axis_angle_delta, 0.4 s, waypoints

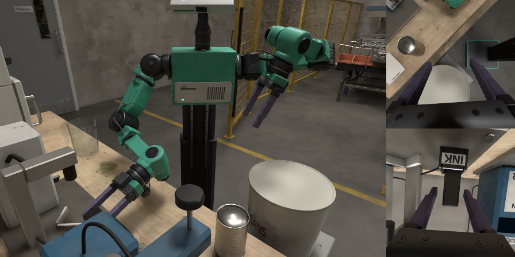R 586 -317 87, 66 -66 -37, 71 71 0, 55. L 415 116 294, 4 -42 -91, -100 -9 0, 80. Camera 1076 -86 564, -91 4 -42, 5 100 0

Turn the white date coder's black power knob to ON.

right position: -1.4 1.4 0.5; rotation: 0.84 -0.55 -0.01 0.5; gripper: 5.6
left position: 0.0 0.0 0.0
